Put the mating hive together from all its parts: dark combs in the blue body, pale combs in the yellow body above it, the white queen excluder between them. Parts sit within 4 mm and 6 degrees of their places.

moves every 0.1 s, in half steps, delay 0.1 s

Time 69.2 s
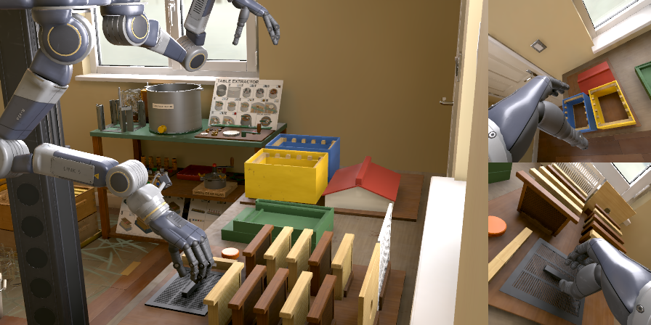C516 R472634521507600498593493464030t515525625i521570626m504569626r487569621l472572609e368577550 L510528680500600500400500509096t515512623i521394624m504394625r487393622l472396602e457540719

hold
hold
hold
R498502500t500503500i500497500m500498500r500499500l500498500
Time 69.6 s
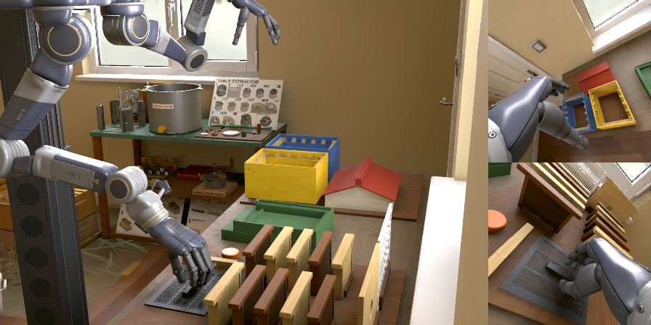C516 R471636521507600498593493465030t515525625i521570626m504569626r487569621l472572609e368577550 L510528680500600500400500509096t515512623i521394624m504394625r487393622l472396602e457540719

R500506500i500498499m500499499r500495500l500495500
R500510500t501510498i500495499m500497499
R498510502t500502500i500498500m500499500
R498510502t501508498i500495500m500497500
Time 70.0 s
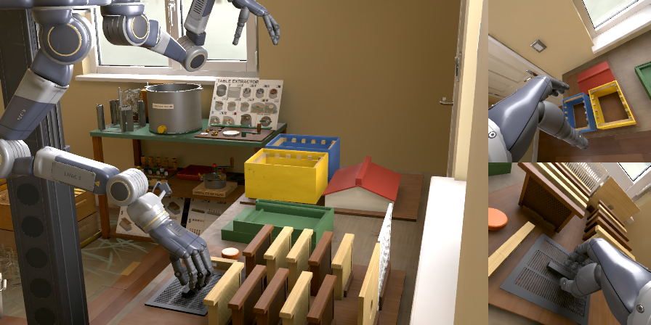C516 R471638521507600498593493465020t515531624i521565625m504567625r487565621l472567609e369577550 L510528680500600500400500509096t515512623i521394624m504394625r487393622l472396602e457540719

R500508500t500498501i500499501
R500506500498500500500t500504499i500498499
R498506500t500510497i500495498m500497499
Rt499497501i500501500m500499500
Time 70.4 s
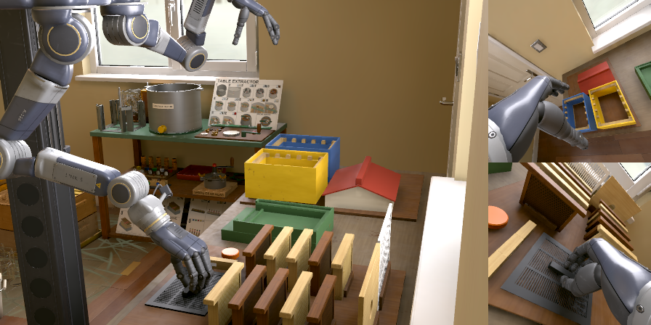C516 R472639521507600497593493465016t515533623i521563625m504565625r487565621l472567609e369577550 L510528680500600500400500509096t515512623i521394624m504394625r487393622l472396602e457540719

Rt500494502i500502501
Rt500495502m500501501r500496500l500495500
Rt500494502r501500500l500499500
Ri500496500m500497500r500497500l500497500
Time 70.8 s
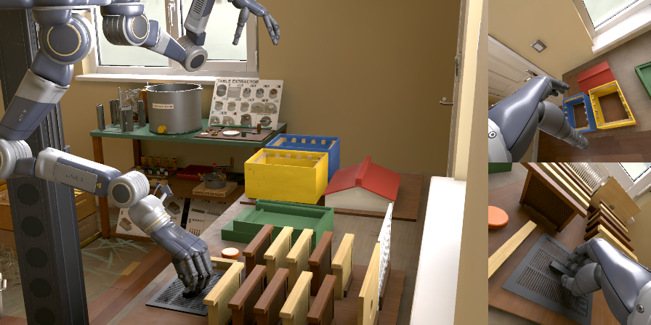C516 R472639521507600497593493465015t515535623i521564625m504564625r487563621l472564609e369578550 L510528680500600500400500509096t515512623i521394624m504394625r487393622l472396602e457540719

Rt500495501i500495500m500495500r500495500l500495500
R496506499i500495500m500495500r500495500l500495500
Rt500496501i500495500m500495500r500495500l500495500
Ri500495500m500495500r500500499l500495500
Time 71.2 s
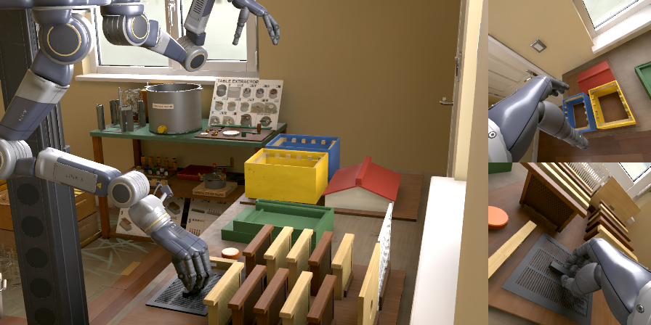C516 R472639521507600497593492465011t515534623i521559625m504560625r487559622l472560609e369578550 L510528681500600500400500509096t515512623i521394624m504394625r487393622l472396602e457540719

Ri500499500m500497500r500501500l500495500
Rt500503499i500498499m500500499r500499500l501497500
Rt501509498i500496498m500499499r500499500
Rt501513496i499493497m500497498
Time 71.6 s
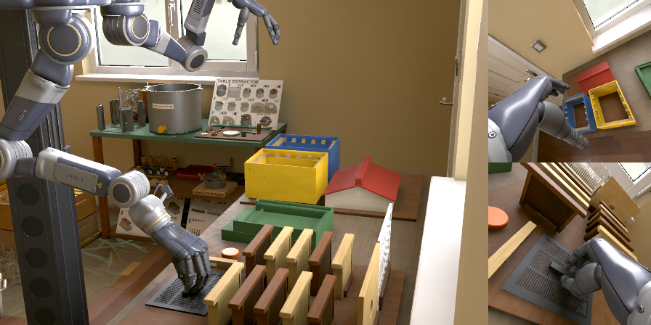C516 R472639521507600497593493465009t515535623i521558625m504559625r487559622l473555609e369578550 L510528681500600500400500509096t515512623i521394624m504394625r487393622l472396602e457540719

Rt501511496r500498499
Rt501511496i499492497m501495498l500499500
Rt501510497
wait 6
R496502499
R496498499
R496492499
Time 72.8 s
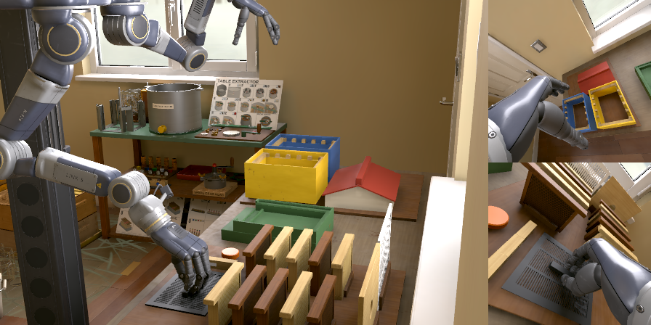C516 R472639521506600497593493465008t515535623i521557625m505558625r487558621l473554609e369577550 L510528680500600500400500509096t515512623i521394624m504394625r487393622l472396602e457540719

R498486498
R497482496
R497482496
R498484500
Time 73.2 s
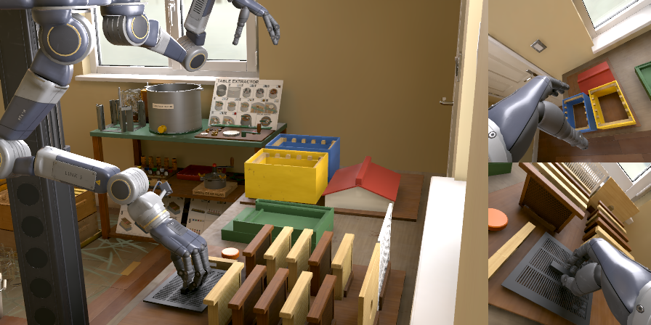C516 R471636521506600497593493465008t515535623i521557625m505557625r487557621l473554609e368577550 L510528680500600500400500509096t515512623i521394624m504394625r487393622l472396602e457540719

R498484500
R498486500
R498488498
R500488498
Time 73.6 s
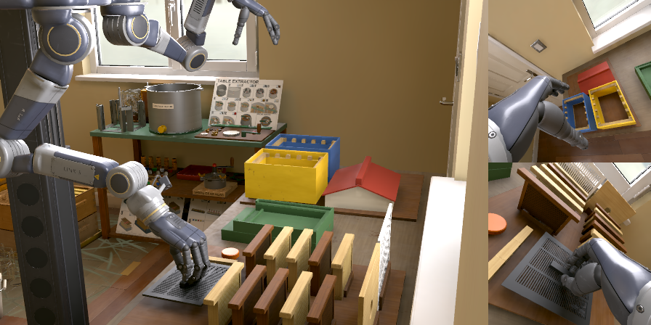C516 R471634521506600497593493465008t515535623i521557625m505557625r487557621l473554609e368577550 L510528680500600500400500509096t515512623i521394624m504394625r487393622l472396602e457540719

R500492500
R498496500
hold
R498500498
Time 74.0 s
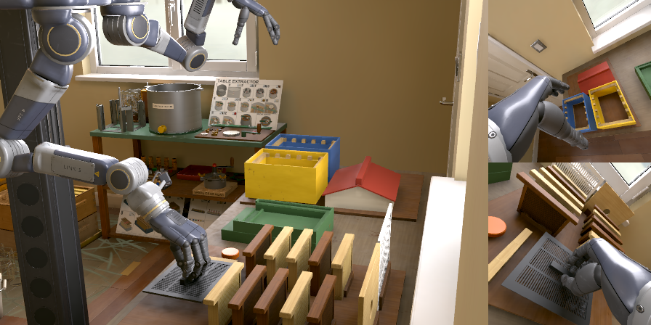C516 R471632521506600497593493465008t515535623i521557625m505557625r487557621l473554609e368577550 L510528680500600500400500509096t515512623i521394624m504394625r487393622l472396602e457540719

hold
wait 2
R502496510
R507494523
R510492539500498500500
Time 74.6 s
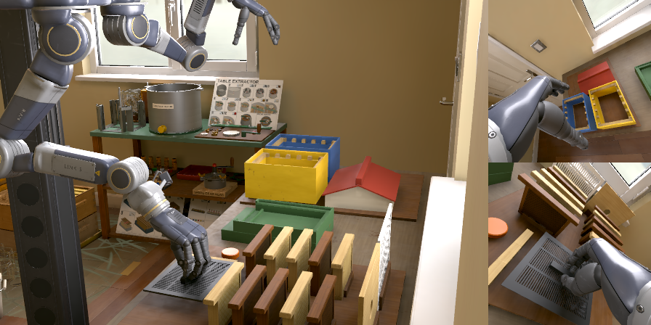C516 R472632523506600497593493465008t515535623i521557625m505557625r487557621l473554609e368577551 L510528680500600500400500509096t515512623i521394624m504394625r487393622l472396602e457540719

R513492548500496500500e506504499
R514490552502496502500t500512497
R512488553502496502500
R512488553500496500500
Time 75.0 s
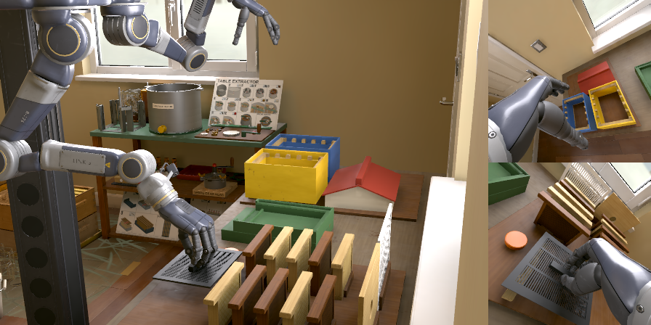C516 R476629535506600498594494467008t515535624i521557625m505557625r487557621l473554609e370578551 L510528680500600500400500509096t515512623i521394624m504394625r487393622l472396602e457540719

R514490552500496500500
R514492552500494502500
R515490554502492500500
R515488554502490500500
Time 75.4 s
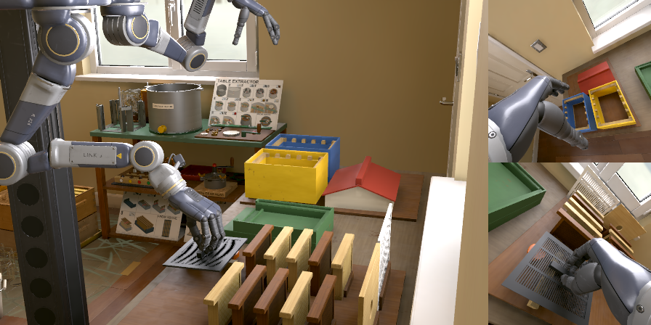C516 R479627547505600498596494472008t515535624i521558625m505557625r487557621l473554609e373580551 L510528680500600500400500509096t515512623i521394624m504394625r487393622l472396602e457540719

R516488552500490500500
R514488550500488500500
R512488551500488500500
R512486551500488500500
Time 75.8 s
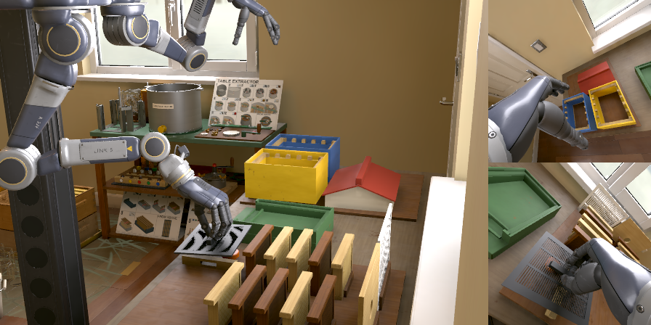C516 R483625559505600498598494480008t515535624i521558625m505557625r487557621l473554609e377582550 L510528680500600500400500509096t515512623i521394624m504394625r487393622l472396602e457540719

R514488550502488500500
R514492550502484500500
R515496548500478500500
R517498544500476500500
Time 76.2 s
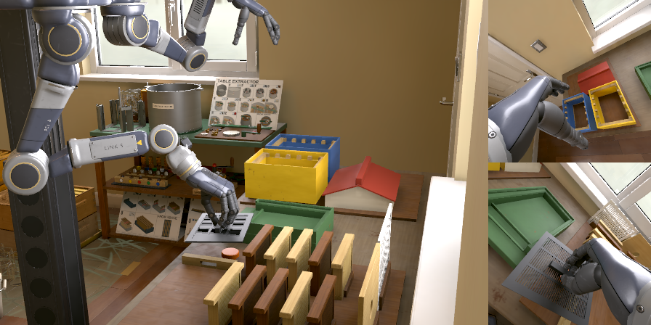C516 R486623570505600499600494492008t515535624i521558625m505557625r487557621l473554609e383585549 L510528681500600500400500509096t515512623i521394624m504394625r487393622l472396602e457540719

R516498542500476500500
R518496541502476500500
R520496539502474500500
R521496537500474498500
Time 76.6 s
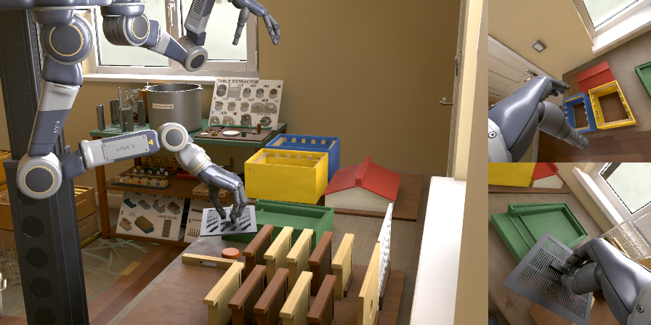C516 R491623579505600500599495511008t515535624i521558625m505557625r487557621l473554609e390587549 L510528681500600500400500509096t515512623i521394624m504394625r487393622l472396602e457540719

R523498534500474498500
R523498532502476500500t499512495i500493498m499497499
R522498528502476500500
R523498524500474500500
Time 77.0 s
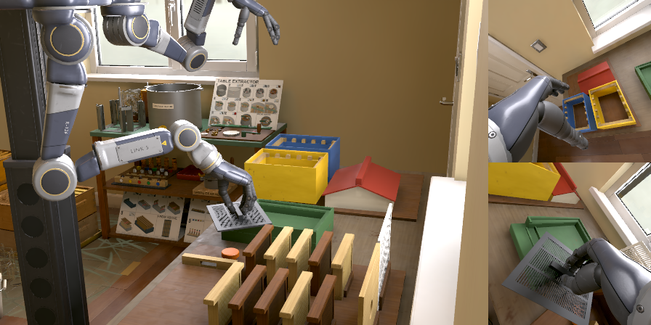C516 R496623587506600501595494530008t515535623i521558625m504558625r487557621l473554609e397589551 L510528681500600500400500509096t515512623i521394624m504394625r487393622l472396602e457540719

R523498522500474500500
R520498519502476500500
R521498514502476500500
R525496512500476498500
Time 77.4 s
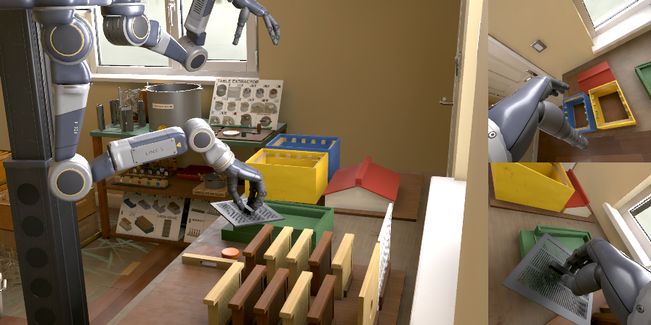C516 R501623591505600502589494546008t515535623i521558626m503558625r487558621l473554609e403589552 L510528681500600500400500509096t515512623i521394624m504394625r487393622l472396602e457540719

R529496511500476498500
R531498510500474500500
R532500508500474500500
R532500508502476500500
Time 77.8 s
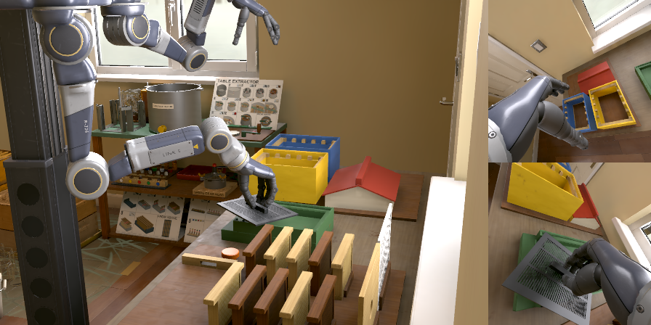C516 R509623594505600503576494564008t514536623i521558626m503558626r487557621l473554609e415590555 L510528681500600500400500509096t515512623i521394624m504394625r487393622l472396602e457540719

R534500506502476500500
R533498504500474500500
R533498502500476498500t501511496i500492497m501496498
R533498500500476498500
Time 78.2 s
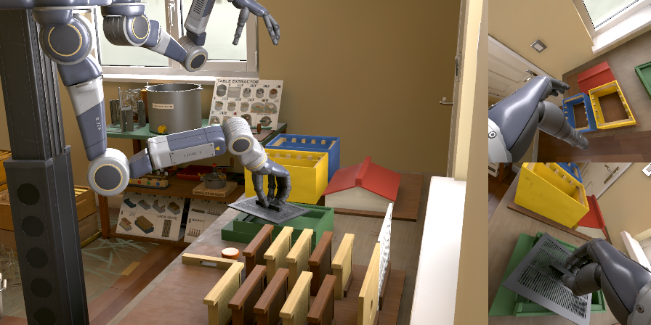C516 R517623595504600504563494578008t514536623i521558626m503558626r487557621l473554609e426588557 L510528681500600500400500509096t515512623i521394624m504394625r487393622l472396602e457540719

R528500499500474500500
R524500497500474500500
R522500496502476500500
R517504495502478500500
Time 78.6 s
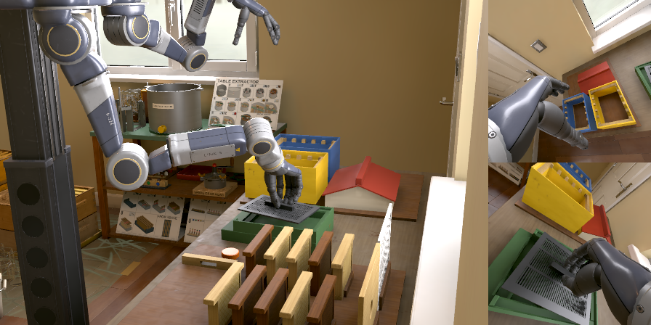C516 R522623596503600505548494587008t514535623i522557625m504558625r487557621l473554609e435585557 L510528681500600500400500509096t515512623i521394624m504394625r487393622l472396602e457540719

R511510494500482500500
R506510497500486498500t502512497i499493498
R504506497500490498500
hold
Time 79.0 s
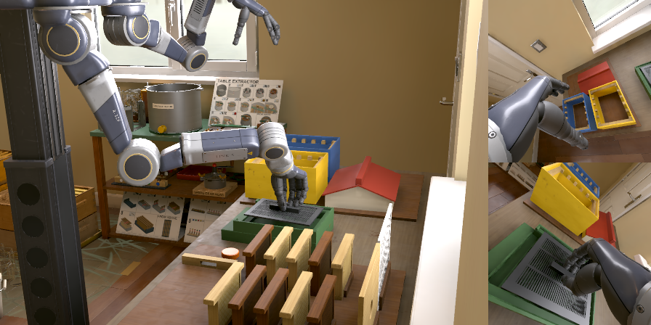C516 R525625595503600505536494593008t515535623i522558626m504558625r487557621l473554609e442583557 L510528681500600500400500509096t515512623i521394624m504394625r487393622l472396602e457540719

R498500498
hold
hold
R498502498
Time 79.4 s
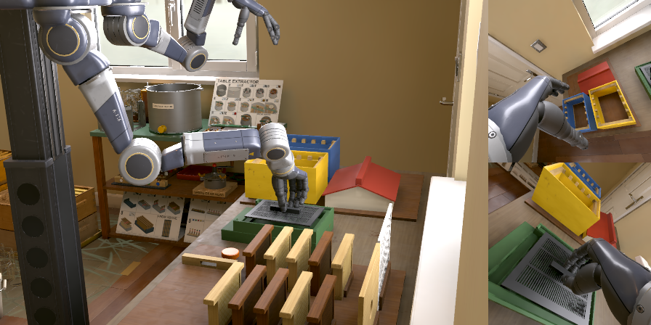C516 R525626595503600505536494593008t515536624i522558626m504558625r487557621l473554609e442583556 L510528681500600500400500509096t515512623i521394624m504394625r487393622l472396602e457540719

R500506498
R500510498500500498500
R500512498
R498512500
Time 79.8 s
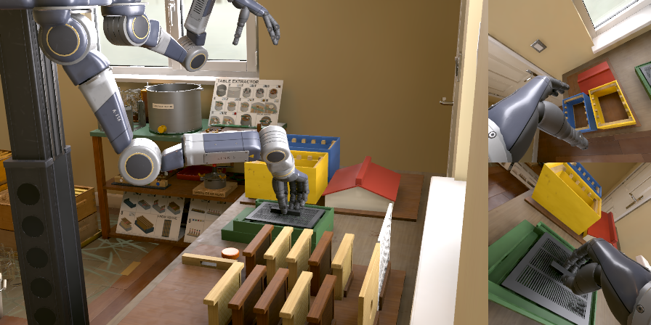C516 R526628595504600505536494593008t515536624i522558626m504558625r487557621l473554609e442583556 L510528681500600500400500509096t515512623i521394624m504394625r487393622l472396602e457540719

R498512500
R496514499
R496514499
R498512498
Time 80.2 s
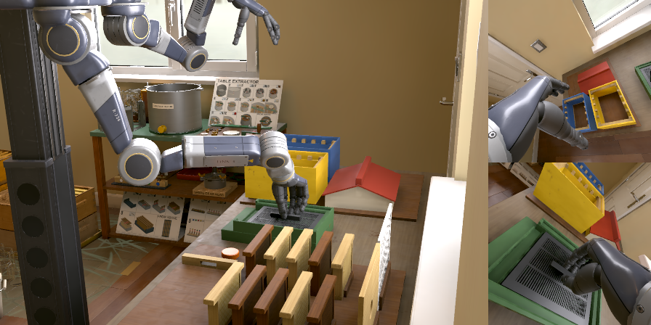C516 R526631595504600505536494593008t515536624i522558626m504558625r487557621l473554609e441583557 L510528681500600500400500509096t515512623i521394624m504394625r487393622l472396602e457540719

R498510498
R498506498
R498504498
R498502498
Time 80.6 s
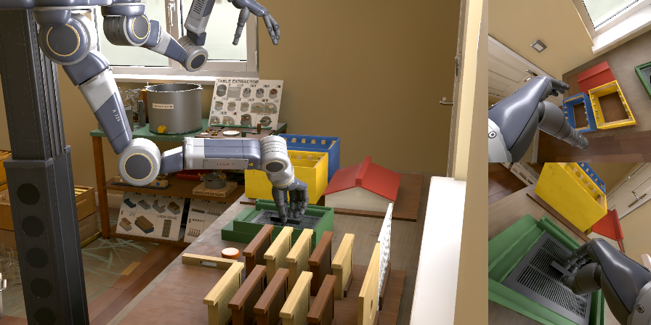C516 R526633595504600505536494593008t515536624i522558626m504558625r487557621l473554609e441583557 L510528681500600500400500509096t515512623i521394624m504394625r487393622l472396602e457540719

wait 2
Rt501506498i500496498m500498499
Rt499500500i500499500m500499500
Rt500498500i500502500m500502500r500502500l500502500
Rt500497500i500503500m500503500r500503500l500503500
Rt500497500i500504500m500504500r500505500l500505500
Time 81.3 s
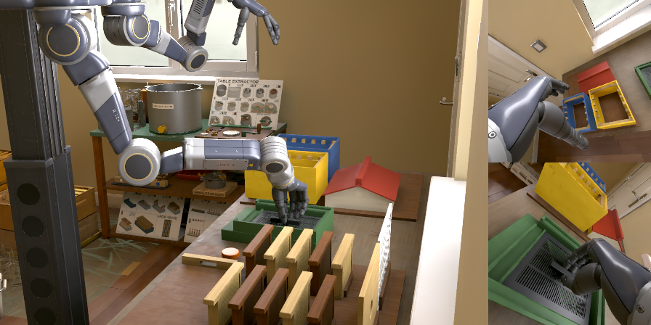C516 R526633595504600505536494593011t515533624i522559626m504559626r487558621l473555609e441583557 L510528681500600500400500509096t515512623i521394624m504394625r487393622l472396602e457540719

Rt500494500i500508500m500507500r500508500l500509500
Ri500506500
Rr500505501l500508500
Ri499501500l500507500
